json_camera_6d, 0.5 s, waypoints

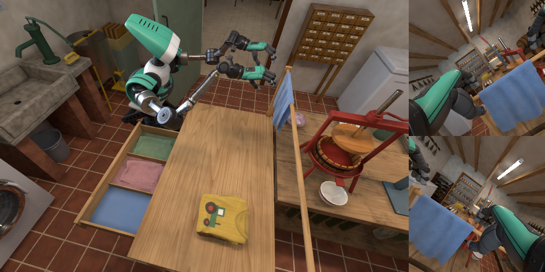R 282 -238 873, 62 52 58, 78 -33 -53, 50, tips 15 15 125, 21 79 126, 4 79 125, -13 80 122, -28 82 109. L 333 -389 1002, 57 71 42, -74 21 64, 50, tips 15 -14 124, 21 -79 125, 4 -79 125, -12 -80 121, -28 -82 109. Base. Camera 1732, 5 -64 -76
{"right": {"position": [0.282, -0.238, 0.873], "rotation": [0.087, -0.785, 0.614, 0.778, -0.332, -0.534], "gripper": 0.050, "thumb": [0.015, 0.015, 0.125], "index": [0.021, 0.079, 0.126], "middle": [0.004, 0.079, 0.125], "ring": [-0.013, 0.080, 0.122], "little": [-0.028, 0.082, 0.109]}, "left": {"position": [0.333, -0.389, 1.002], "rotation": [-0.359, 0.676, -0.643, -0.740, 0.214, 0.638], "gripper": 0.050, "thumb": [0.015, -0.014, 0.124], "index": [0.021, -0.079, 0.125], "middle": [0.004, -0.079, 0.125], "ring": [-0.012, -0.080, 0.121], "little": [-0.028, -0.082, 0.109]}, "base": [0.000, 0.000, 0.000]}

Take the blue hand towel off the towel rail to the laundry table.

{"right": {"position": [0.407, -0.206, 0.877], "rotation": [0.078, -0.783, 0.617, 0.697, -0.400, -0.595], "gripper": 0.050, "thumb": [0.015, 0.014, 0.125], "index": [0.021, 0.079, 0.126], "middle": [0.004, 0.080, 0.125], "ring": [-0.013, 0.080, 0.122], "little": [-0.027, 0.081, 0.109]}, "left": {"position": [0.472, -0.352, 0.993], "rotation": [-0.357, 0.680, -0.641, -0.671, 0.292, 0.682], "gripper": 0.050, "thumb": [0.015, -0.015, 0.124], "index": [0.021, -0.078, 0.125], "middle": [0.004, -0.080, 0.126], "ring": [-0.012, -0.079, 0.121], "little": [-0.028, -0.082, 0.109]}, "base": [0.000, 0.000, 0.000]}
